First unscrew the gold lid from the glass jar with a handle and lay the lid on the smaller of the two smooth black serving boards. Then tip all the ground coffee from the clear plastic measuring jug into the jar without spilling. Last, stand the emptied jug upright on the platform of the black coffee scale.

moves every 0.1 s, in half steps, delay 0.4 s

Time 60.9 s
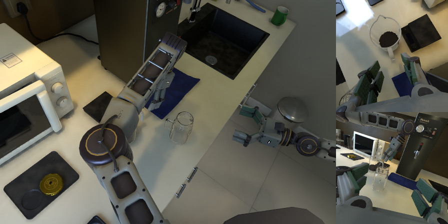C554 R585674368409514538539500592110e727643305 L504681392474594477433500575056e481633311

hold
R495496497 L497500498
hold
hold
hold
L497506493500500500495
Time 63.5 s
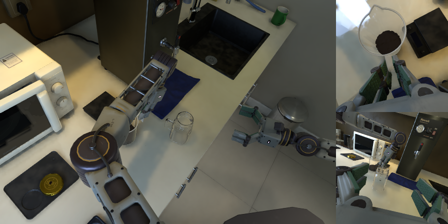C554 R584674368409514538539500592110e726643306 L499696387474594476433500574014e476635307

L501464498509494497500
L503460499515486496500
L507458505522480493500
L512458508527478492500
R499498497 L518456512528476490500
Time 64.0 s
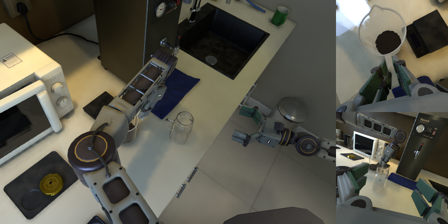C554 R584674368409514538539500592110e726643306 L499692387476595479432498573014e474634305

Re495506504 L525456517530474489500
L530452523530474489500e492492494
L535450527528474490500e499488502
L540448530527472489500e504490505
R499496497 L543448532527472489500
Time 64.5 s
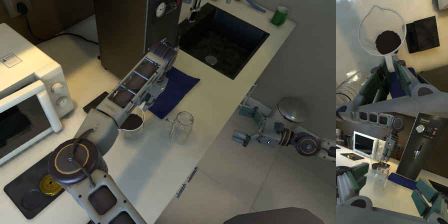C554 R584675368409514538539500592110e726643306 L503681391487599501417489554014e467633299

L547448534527472489500
L549450534526472491500
L551452532526472491500
L552452531526472491500
L548458526526470491500
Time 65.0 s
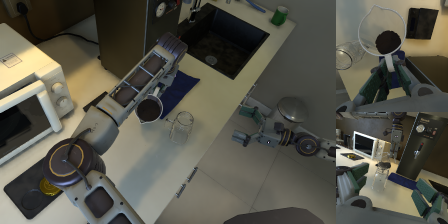C554 R584674368409514538539500592110e726643306 L514668400494597525404487526014e467631300

L544462518526470491500
L536468508525472493500
L528474498522474493500
L517482490516478494500e502500501
L509488487511482495500e500498500
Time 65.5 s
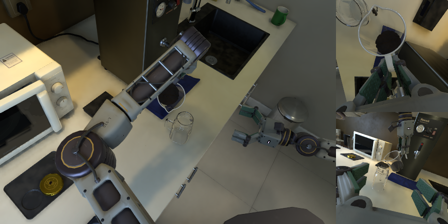C554 R584674368409514538539500592110e726643306 L528656408492589546400493495014e472630305

L502492489
L499496494502498501500
hold
hold
hold
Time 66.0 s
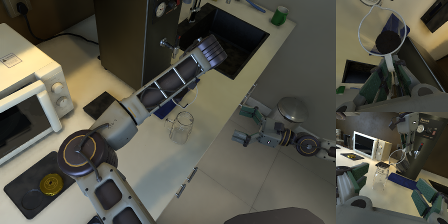C554 R584674368409514538539500592110e726643306 L533652407486582555403500476014e472630305

hold
L504492483509500501500
L508488471517498504500
L509486458525496505500
L510486451532496507500
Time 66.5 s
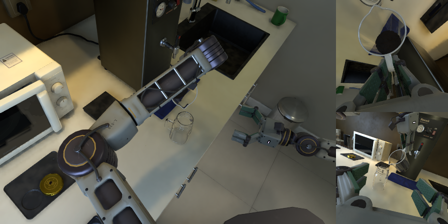C554 R584674368409514538539500592110e726643306 L533653407486582556403499476014e472630305

L510488446535496509500
L512488447534496511500
L513492449534496511500e484508481
L511494452535496509500
L511496459529498508500
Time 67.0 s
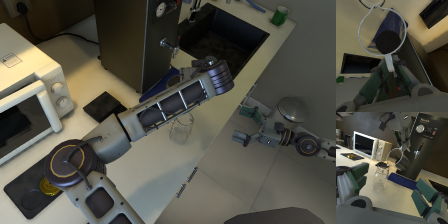C554 R584674368409514538539500592110e726643306 L535650396479564574404500473014e465633298

L509498470520498506500
L506498477514498505500
L505498482512498503500
L504498483509500504500
L504500483509500504500
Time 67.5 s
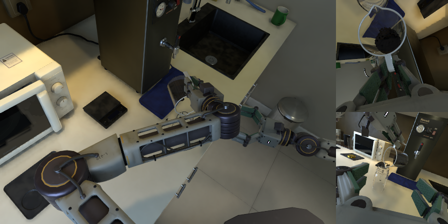C554 R584674368409514538539500592110e726643306 L538649385473539588404500470014e462636293

L502500487511498502500
L503498488509498501500
L503498488508500503500
L502498489508500503500
L501498491508498503500
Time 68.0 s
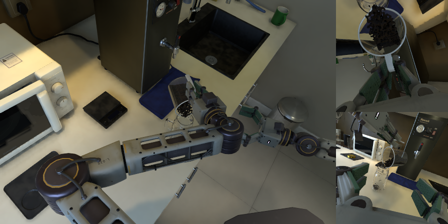C554 R584674368409514538539500592110e726643306 L539650381471529591405500469014e462638293

L502498489508498503500
L502500489506500502500
L501500491506500502500e499494502
L500498493506500502500e502498501
L501496491503500502500e502502501
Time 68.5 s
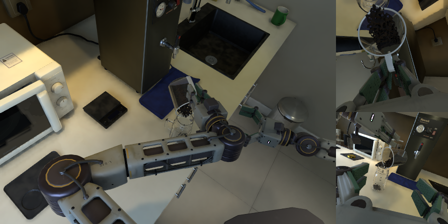C554 R584674368409514538539500592110e726643306 L540650379469522593405500468014e463640293

L501496491503500502500
L502498494504500501500
L502498494504500501500
L500498493506498502500
L500498493
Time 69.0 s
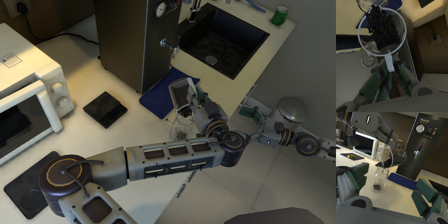C554 R584675368409514538539500592110e726643306 L541651377469518593405500469014e463640293

L500498493503500502500
L502496494503500502500
L500498493504500501500
L500498493504500501500
L500496493504500501500
